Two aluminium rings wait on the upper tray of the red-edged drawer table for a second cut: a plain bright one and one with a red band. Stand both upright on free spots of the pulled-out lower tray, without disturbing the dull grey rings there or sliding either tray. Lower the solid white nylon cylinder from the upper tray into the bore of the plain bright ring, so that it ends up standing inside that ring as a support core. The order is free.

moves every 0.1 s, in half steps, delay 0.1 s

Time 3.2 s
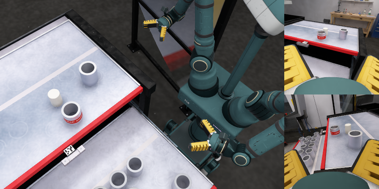C559 R519761500428507431431501572087e569684495 L561757359412507548548510587087e652688360

hold
R492500500
R477500502503502496500
R455500510507504493500
R439502523510506492500
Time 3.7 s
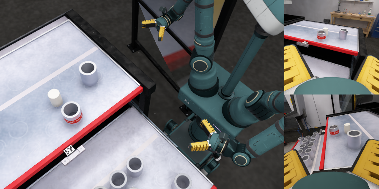C559 R516761500428509432432501573087e569684494 L561757359412507548548510587087e652688360

R422502534514508491500
R408504541517510487500
R400504542519512485500
R399506537520512483460
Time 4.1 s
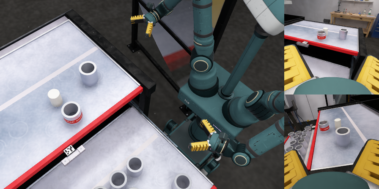C559 R500762507425522437435499576087e566685495 L561757359412507548548510587087e652688360

R396506533520512483500
R393508526520514483500
R391510515522514482500
R392512501524514482500
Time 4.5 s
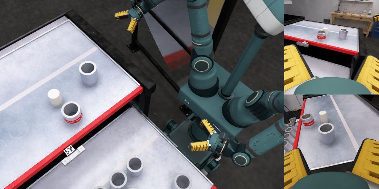C559 R478763514424539447441496581074e559687495 L561757359412507548548510587087e652688360

R397514484524514482500
R401516466524516482500
R410520448522516482500
R422522430522514482500
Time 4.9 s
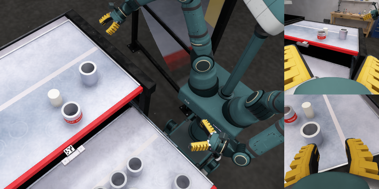C559 R457766510427556461448490585049e552689494 L561757359412507548548510587087e652688360

R439526415524514482500
R455526408524514482500
R469524410519512485500
R480520427514508489500
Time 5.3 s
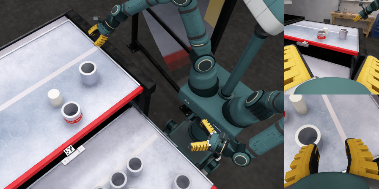C559 R445772492432570478454483587048e547690490 L562757359412507548548510587087e652688360

R490516447512506492500
R492516449510506492500
R494518448510506492500
R494518448510506492500
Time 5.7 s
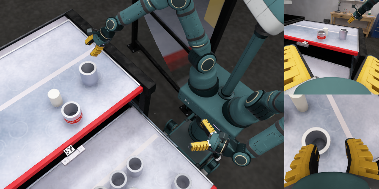C559 R442775481436576486457479588048e543690485 L562757359412507548548510587087e652688360

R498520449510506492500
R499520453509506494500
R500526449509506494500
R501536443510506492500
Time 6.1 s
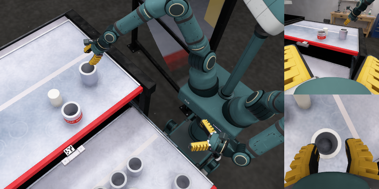C559 R441779470440580494459476588048e539690474 L562757359412507548548510587087e652688360

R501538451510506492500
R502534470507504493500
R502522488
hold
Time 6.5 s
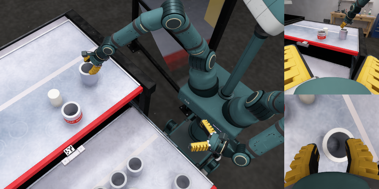C559 R442787462444583501460473588048e535693459 L561757359412507548548510587087e652688360

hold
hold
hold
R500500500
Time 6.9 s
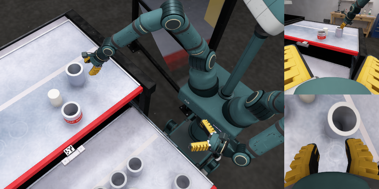C559 R442787461444583501460473588048e534693459 L562757359412507548548510587087e652688360

R494500499
R483500495
R469504492
R457514490500498500500
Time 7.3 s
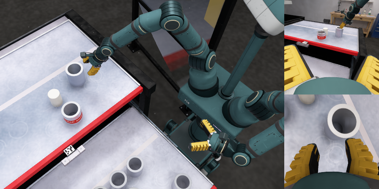C559 R439787461444583500460473588048e533694458 L562757359412507548548510587087e652688360

R459532492
R473550495
R487560495
R496562497
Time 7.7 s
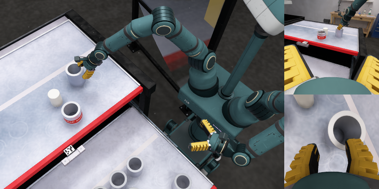C559 R432795459444583500460473587048e526700457 L561757359412507548548510587087e652688360

R502552498500500502460
R509546494500498500460
R510550492497500495460
R509548494496500491460
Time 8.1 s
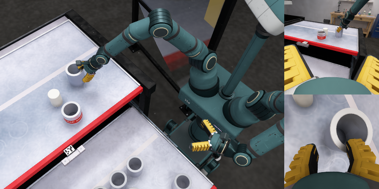C559 R432799459440580502460468586052e522703457 L562757359412507548548510587087e652688360

R508548491494500489460
R507552485492500488460
hold
R488508500500500498505 L488504498
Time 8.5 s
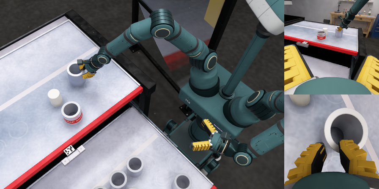C559 R433798461439579504462466586023e523702455 L563757359412507548548510587087e652688360

hold
hold
hold
hold
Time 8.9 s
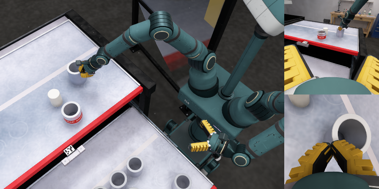C559 R432798460439579505462465586008e524702453 L562757359412507548548510587087e652688360

R497506506
R498506502498500500522
R498498502
R497484504
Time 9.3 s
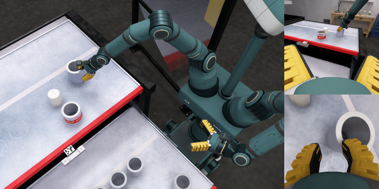C559 R432799460439579505462466586047e523702454 L562757359412507548548510587087e652688360

R498464502
R500450500
R489454506496500497500
R473472513493502495500
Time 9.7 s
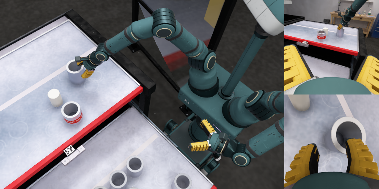C559 R431791461439579504462467586049e526700454 L562757359412507548548510587087e652688360

R464488517491502492500
R471498515493502493500
R482498509494500497500
hold
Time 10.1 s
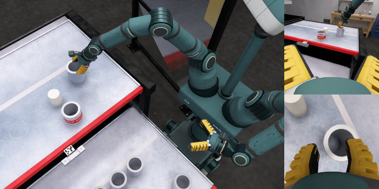C559 R425789464443582501462473588049e524702457 L561757359412507548548510587087e652688360

hold
hold
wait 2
R491506494
R482516490
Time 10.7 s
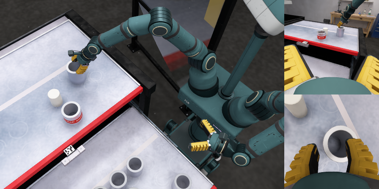C559 R425789464443582500461474588049e523702458 L561757359412507548548510587087e652688360

R483538491
R491554496
R498562498
R500556498500500500460
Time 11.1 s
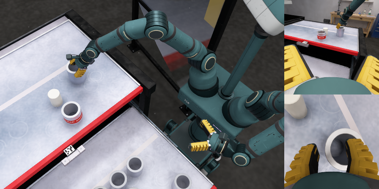C559 R422796462443582500461474588049e518706457 L561757359412507548548510587087e652688360

R505544495500500500460
R505530493500500500460
R505516493
hold
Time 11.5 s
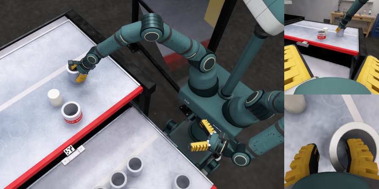C559 R422805461443582500461474589049e515710458 L561757359412507548548510587087e652688360

R500500500500500500462
hold
hold
hold
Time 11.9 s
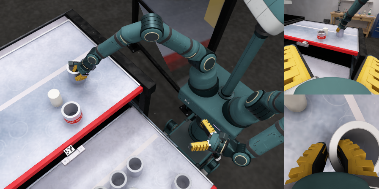C559 R423805461444583499461475589015e515710457 L562757359412507548548510587087e652688360

hold
R498502502
R498492502
R498480502
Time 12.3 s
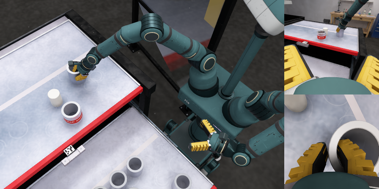C559 R423805461444583499461475589015e515711458 L562757359412507548548510587087e652688360

R498464502
R500450500
R502452498
R502460500
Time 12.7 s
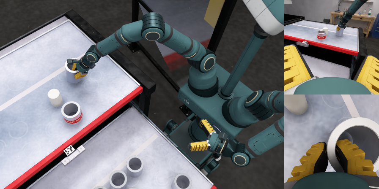C559 R423801461444583499461475589011e517708457 L561757359413507548548510587087e652688360

R500476500
hold
hold
R502494500
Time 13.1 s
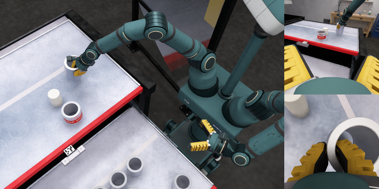C559 R423796461444583499461475589010e519706456 L561757359412507548548510587087e652688360

R504492499504500503500
R514490491504498503500
R527488479504496503500
R544482464502494500500
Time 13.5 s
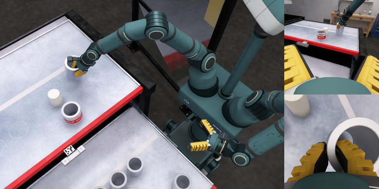C559 R424796460444583499461474588010e520706456 L561757359412507548548510587087e652688360

R559478450502494500500
R570474434502492500500
R576474423502488498500
R575472419502488498500
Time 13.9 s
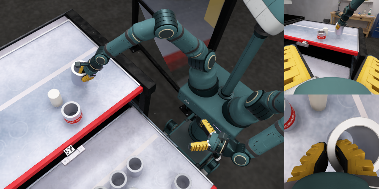C559 R436792448444583496456475586010e528699452 L561757359413507548548510587087e652688360

R573474417502488498500e557470470
R574474413502486498500e557472470
R572474412502486498500e558478466
R572478414502486498500e557484460
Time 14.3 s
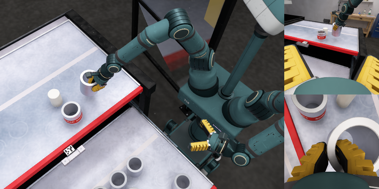C559 R451787431447584491448475581010e540692446 L561757359413507548548510587087e652688360

R572480412502486498500e557488460
R572484414500486498500e555492460
R574492415500486498500e553496459
R578502415502486498500e548498461
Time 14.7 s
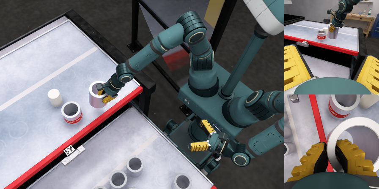C559 R465784413450586486439477576010e551689439 L561757359413507548548510587087e652688360

R581512418502486498500e544500464
R583530431502484498500e533504468
R578546446502486498500e520508471
R575564462502486498500e501514474
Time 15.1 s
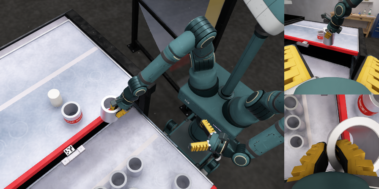C559 R481789397454587481431479569010e559688432 L561757359412507548548510587087e652688360

R571578471500486498500e481518480
R558586485500486498500e461526480
R550592493503486496500
R546606503504486499500
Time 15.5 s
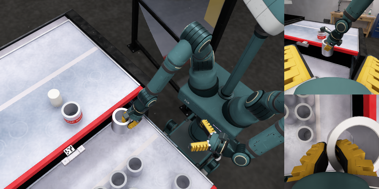C559 R494806390458588476424481562010e555692428 L561757359412507548548510587087e652688360

R540608506502486498500
R529600506500488498500
R527604509502488498500
R523606509502488498500
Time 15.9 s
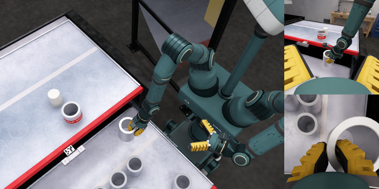C559 R502829391463589473418483554010e538703423 L561757359412507548548510587087e652688360

R519608508502488498500
R513608507502488498500
R509604506502488500500
R507598505502490500500
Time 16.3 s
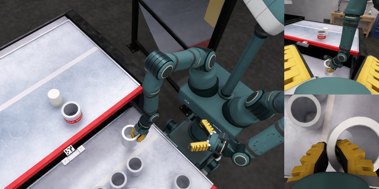C559 R505852391468590470413485547010e523722417 L561757359412507548548510587087e652688360

R505588505500492500500e462592484
R501572504e476578485
R501554506502498502500e489558486
R499534504e496540487
